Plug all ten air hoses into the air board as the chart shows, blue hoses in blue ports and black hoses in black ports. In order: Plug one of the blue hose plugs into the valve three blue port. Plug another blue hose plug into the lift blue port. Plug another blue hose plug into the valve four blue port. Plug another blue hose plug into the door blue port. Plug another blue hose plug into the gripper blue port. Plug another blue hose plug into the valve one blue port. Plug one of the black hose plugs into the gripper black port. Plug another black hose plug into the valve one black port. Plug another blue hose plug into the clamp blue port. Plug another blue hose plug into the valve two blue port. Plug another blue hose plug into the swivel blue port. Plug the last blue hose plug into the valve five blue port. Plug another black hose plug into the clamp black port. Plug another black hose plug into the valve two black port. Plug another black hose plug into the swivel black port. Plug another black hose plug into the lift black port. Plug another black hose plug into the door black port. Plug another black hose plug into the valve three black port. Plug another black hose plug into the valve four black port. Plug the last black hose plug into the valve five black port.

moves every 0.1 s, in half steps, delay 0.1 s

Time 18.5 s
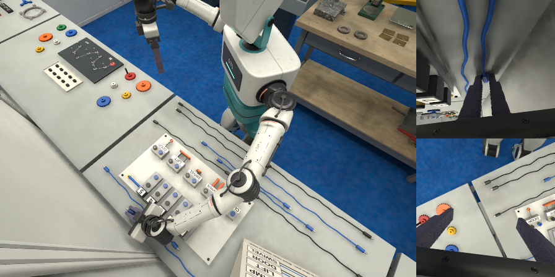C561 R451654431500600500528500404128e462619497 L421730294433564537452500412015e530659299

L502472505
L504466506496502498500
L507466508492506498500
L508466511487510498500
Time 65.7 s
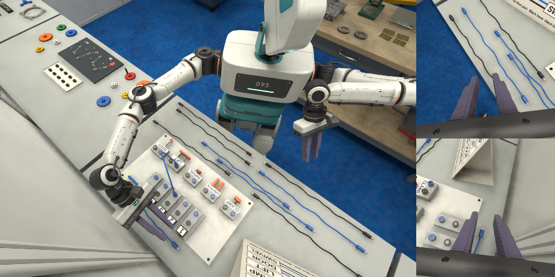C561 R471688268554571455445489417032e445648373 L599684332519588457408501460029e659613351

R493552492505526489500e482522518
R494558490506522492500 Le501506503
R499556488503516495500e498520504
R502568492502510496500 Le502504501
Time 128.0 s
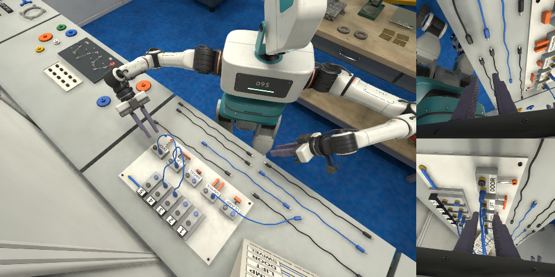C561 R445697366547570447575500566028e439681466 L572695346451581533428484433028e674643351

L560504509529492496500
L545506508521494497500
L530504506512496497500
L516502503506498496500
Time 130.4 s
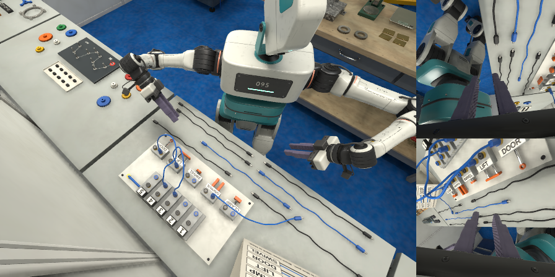C561 R472684378557571459495553585028e439682465 L585696348451574546432500426028e681647359

R562492488481470511500
R563494484482470509500e483486476
R563494480482470509500
R563494475481470511500
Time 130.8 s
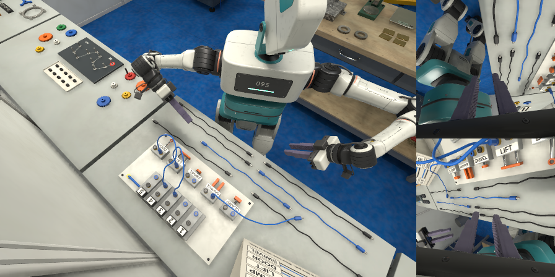C561 R488683374560571463469563571028e434678458 L585696348451574546432500426028e681646359

R565496471480472510500e469460463
R566496470480472508500
R566500465480472508500
R568504460480472508500
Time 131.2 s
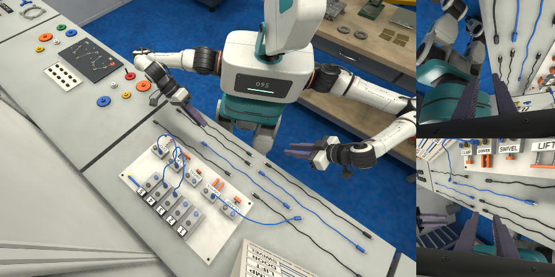C561 R501682368562571466451568555028e428670452 L585696348451574546432500426028e681647359

R572506457479470507500
R575508456479470507500
R571510454479474507500
R567510453479474507500e505420407
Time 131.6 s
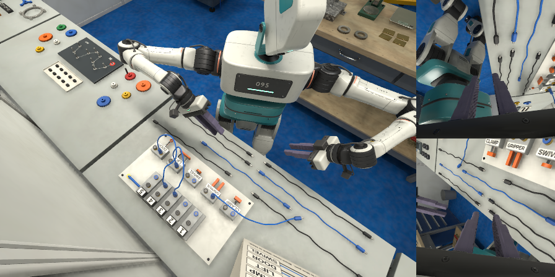C561 R517684359564571471436570531028e423648436 L585696348451574546432500426028e681647359

R566508450479472506500
R570506447478470505500
R570508443477472507500
R567512439477472507500
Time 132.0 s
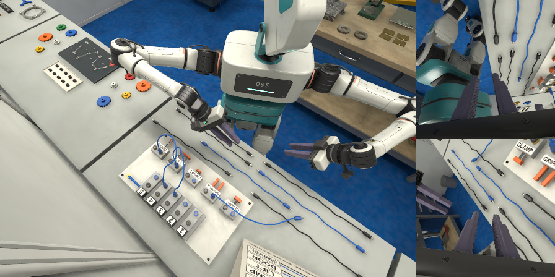C561 R532686349566570474428569505028e426631414 L585696348451574546432501426028e681647359

R566514441478472505500
R566514446478472505500
R565516445476472504500
R562520441476472504500e550508420
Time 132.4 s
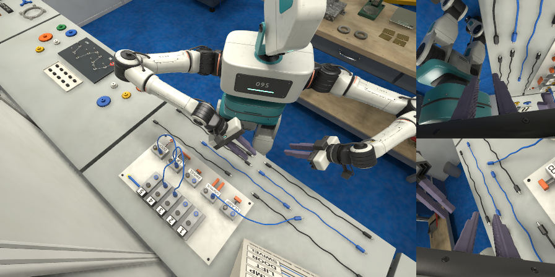C561 R547689337568570478427564478028e436626391 L585696348451574546432501426028e681647359

R561520438476472504500
R562520437476472504500
R561522438477474502500
R560522440477474502500
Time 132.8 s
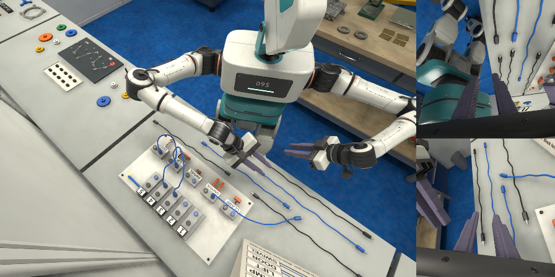C561 R561694324570569481433556451028e448630374 L585696348451574546432501426028e681646359

R557522441476474504500
R555522442476474504500
R553524441477472502500
R551528440475472501500
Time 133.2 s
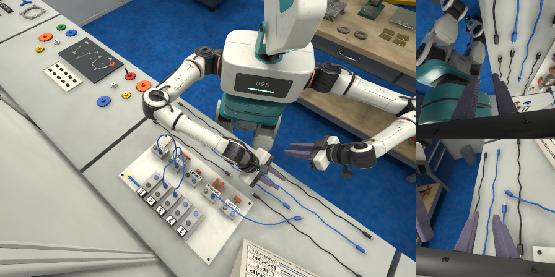C561 R574699312572568485444543429028e460640362 L585696348451574546432500426028e681646359

R548530441475474501500
R544530446475474501500
R542532449475474501500
R541534453475474501500
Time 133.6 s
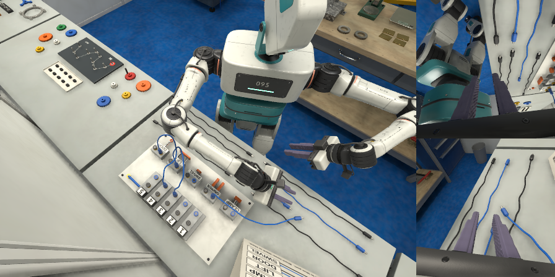C561 R585707298574566489464526410028e478655353 L585696348451574546432500426028e681646359

R539534457475474501500
R536536458475476501500
R529538463478476500500
R524538469478478500500
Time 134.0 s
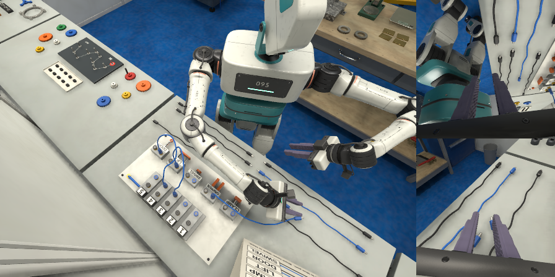C561 R593714290576565493481511402028e490663352 L585696348451574546432500426028e681646359

R517536479482484500500
R509534486489490499500
R503526493496496500500
R502516496
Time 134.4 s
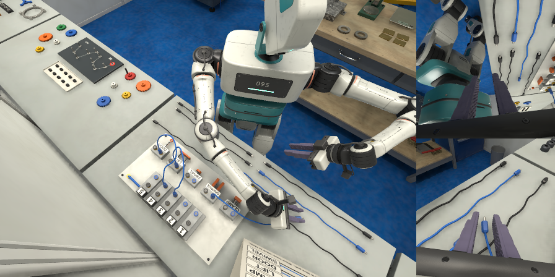C561 R596722286577564495492501400028e502668352 L585696348451574546432500426028e681646359

hold
hold
R498502499
hold
hold
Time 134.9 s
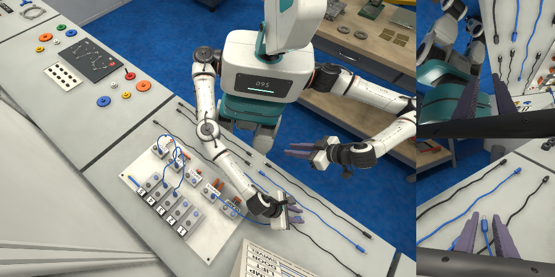C561 R596723286576564494492501400028e504669352 L585696348451574546432500426028e681646359

R503504499
R503508499500498500500
R504514500500496500500
R506520501497494501500
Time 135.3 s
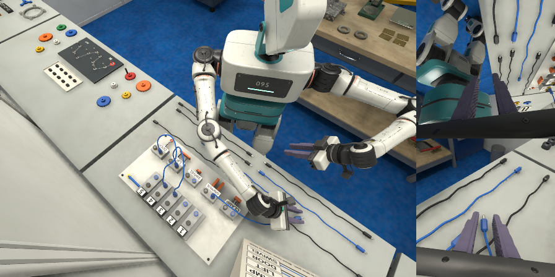C561 R596724286576564495493501400028e505670353 L585696348451574546432500426028e681646359

R504522500497494501500
R503520499500496500500
R503514499
hold
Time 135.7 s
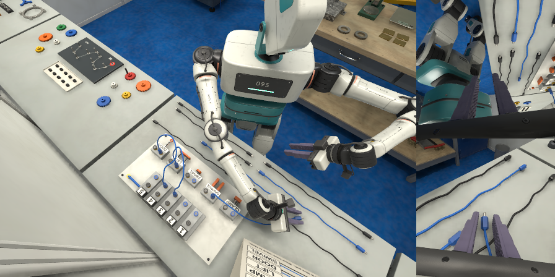C561 R597728286576564497497500400028e512671354 L585696348451574546432501426028e681646359

R500502500
hold
hold
hold
R500502500500504500486
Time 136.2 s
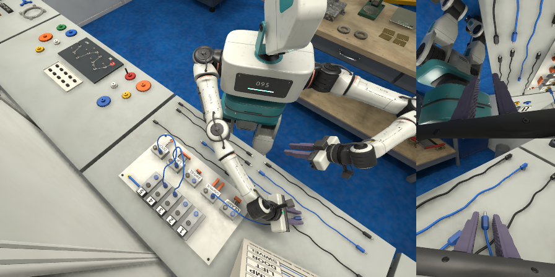C561 R597729286576564497497500400028e513671354 L585696348451574546432500426028e681646359

R500504500500508500500
R498506499500508500500
R499504497500508500514
R501502498
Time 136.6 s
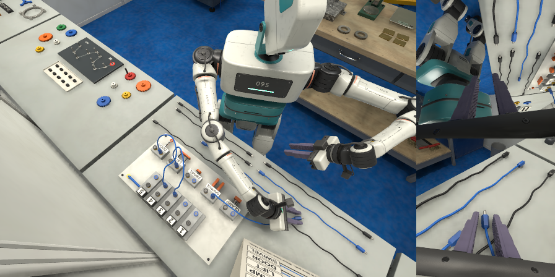C561 R597730286576564494492500400018e508673354 L585696348451574546432500426028e681646359

R500502500500502500512
hold
R501502503500498500477
R503502504
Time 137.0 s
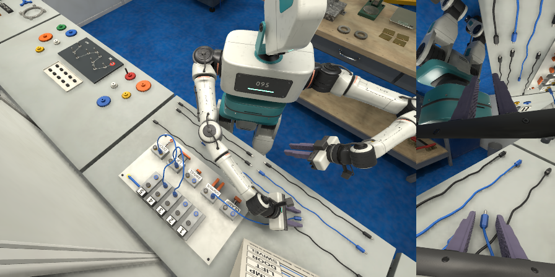C561 R597730286576564492490500401038e506673353 L585696348451574546432501426028e681646359

hold
hold
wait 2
R498494499
R498486499502502501500
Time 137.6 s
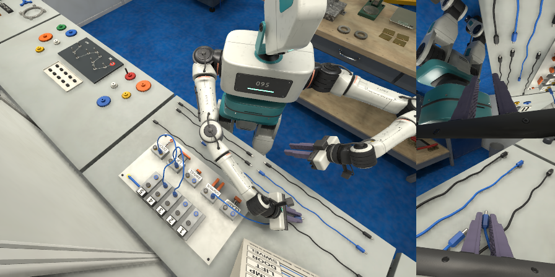C561 R597730286576564493491500400014e507673354 L585696348451574546432500426028e681646359

R496470500504504500500
R489460499507506499500
R482460500514510498500
R477466502522516500500
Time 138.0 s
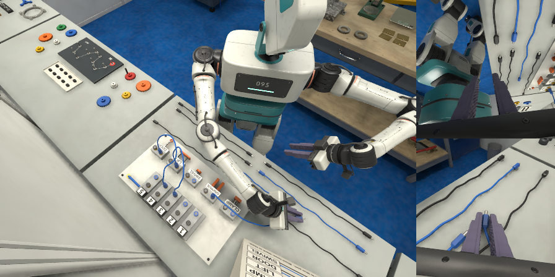C561 R595723286576565492486504401014e501669352 L585696348450574546432500426028e681646359

R470468503527520500500
R463468502527522500500
R462470501530524499500
R463472502530524499500
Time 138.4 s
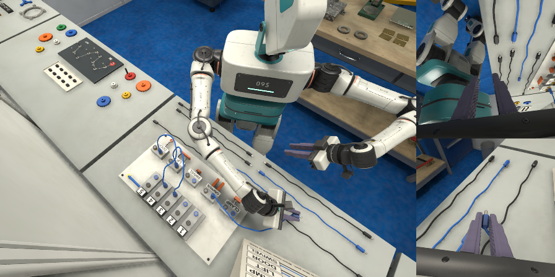C561 R589717286575566493473521406014e495665352 L585696348450574546432500426028e681646359

R463472502529524501500
R459474502529524501500
R457474501530522499500
R457474501530524499500
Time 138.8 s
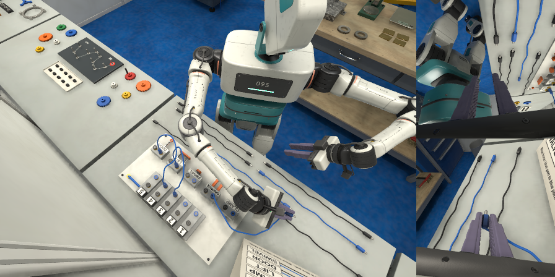C561 R581711286574567494456541420014e487660352 L585696348450574546432500426028e681646359

R456474499529524501500
R456476499527522500500
R454478498527522500500e475474506
R451478496529524501500
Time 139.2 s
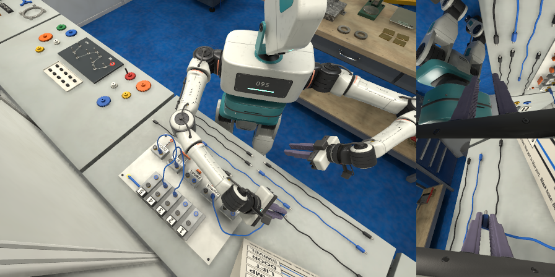C561 R571705286573568495443556440014e481656353 L585696348450574546432500426028e681646359

R451480496528524502500
R451484496528524502500
R450484498529526501500
R447486499529526501500
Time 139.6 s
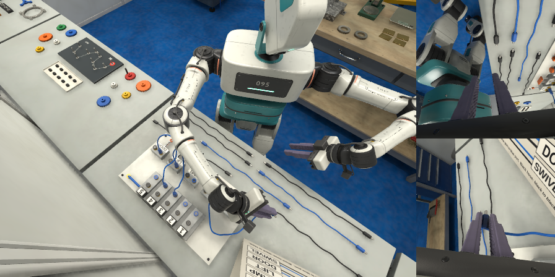C561 R560701285572570496434566465014e476651354 L585696348450574546432500426028e681646359

R449486500527524500500
R451486496526524501500
R452490499528524502500
R453492500528524502500
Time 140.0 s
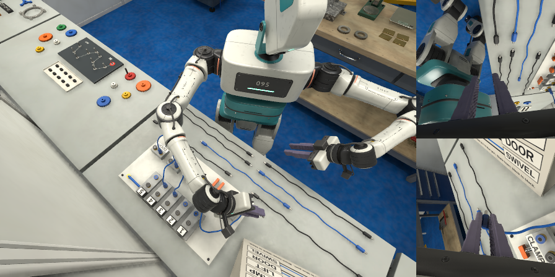C561 R547697285571571497429571497014e470648356 L585696348450574546432500426028e681646359

R452492499526526501500
R450492498526526501500
R450492498526526501500
R450492498526526501500
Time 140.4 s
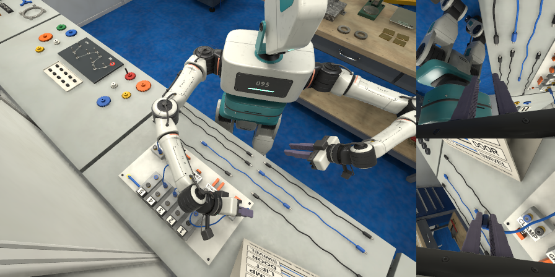C561 R538696285570572498430568522014e467646358 L585696348450574546432500426028e681646359

R451496501528526502500
R451498501528526502500
R449500500526526501500
R449502500526526501500
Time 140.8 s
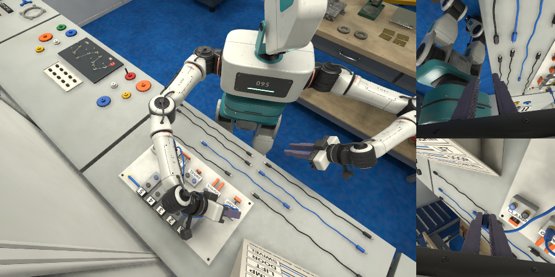C561 R525695284568573499438558552014e464645359 L585696348450574546432500426028e681646359

R452504503526526501500
R455506505525526503500
R454508504525526503500
R452510503526526501500
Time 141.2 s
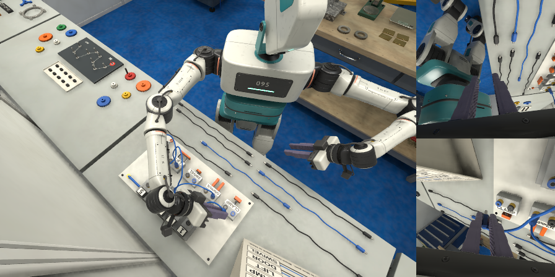C561 R516695285567574500449547572014e462644360 L585696348450574546432500426028e681646359

R454514504526526501500
R455518505526528501500
R457518506525528503500
R457518506525526503500
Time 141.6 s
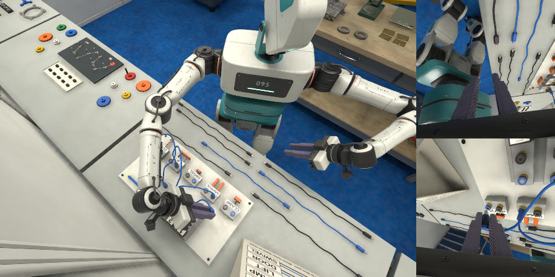C561 R505698286566575500465530589014e461645361 L585696348450574546432500426028e681646359

R458520509525526503500
R462524510525528503500
R464526509523526502500
R471530510520522501500
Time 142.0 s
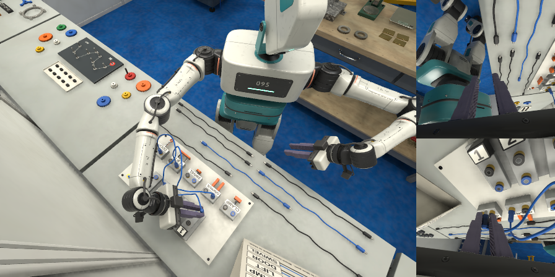C561 R495704288565576501487509599014e459648362 L585696348450574546432500426028e681646359

R479532507514516503500
R485528504510510503500
R493522501
R499518502
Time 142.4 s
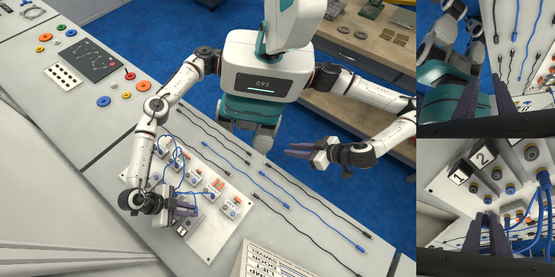C561 R491710289564577502498499600014e459651362 L585696348450574546432500426028e681646359

hold
hold
hold
R500500500
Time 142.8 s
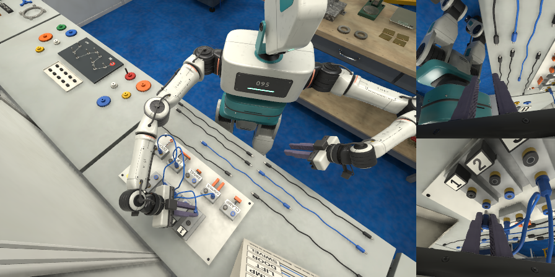C561 R491712289564577502498499600014e459651362 L585696348450574546432500426028e681646359

hold
R498498499499500502500
R495496497497498505500
R489490495497496512500
R485484495495494520500
R481480493493492528500
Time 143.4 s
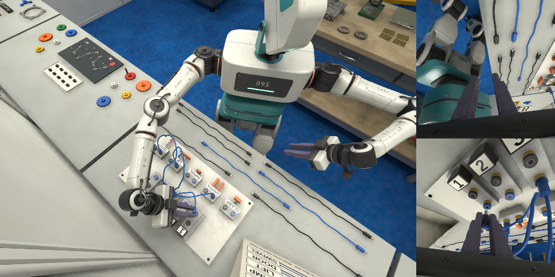C561 R490711289560580501497501600014e459649362 L585696348451574546432500426028e681646359

R476476490491490533500
R474474490488488534500
R473474491488488534500e505448507
R473472491489490532500
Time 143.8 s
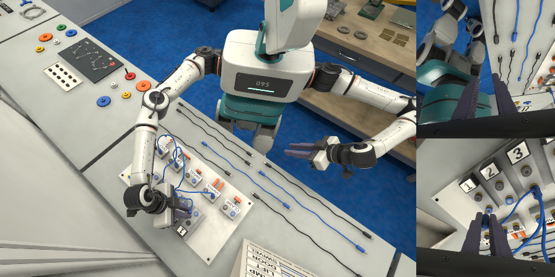C561 R484705286537593498487507599014e459637363 L585696348451574546432501426028e681647359

R476468490489490532500
R476466490489490532500
R476466490487490531500
R476464490487488531500
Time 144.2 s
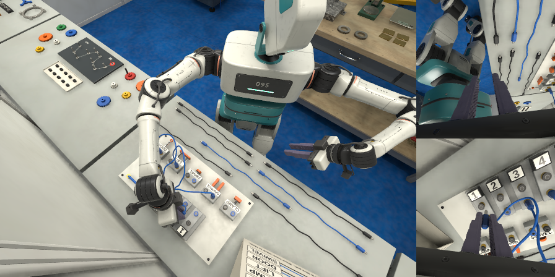C561 R479699285516598493478511597014e461630365 L585696348450574546432500426028e681647359

R477460493488488530500
R480458495486490529500
R480454495485488531500
R480450495485486531500e497466521
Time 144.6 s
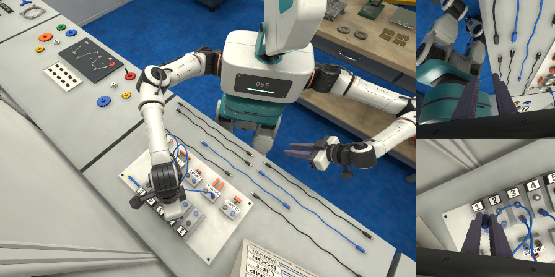C561 R474690283494598482467515593014e461620368 L585696348451574546432501426028e681647359

R485444495486486529500
R485440495484486528500
R487434496484486528500
R490428497482484527500
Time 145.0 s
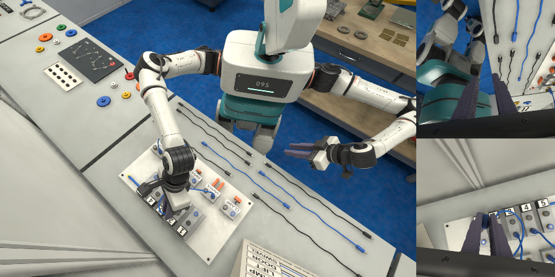C561 R470678282475592469453516587014e461612373 L585696348451574546432501426028e681646359

R495422497483482525500
R500416500484482523500
R505414498484482519500
R510414498486482515500
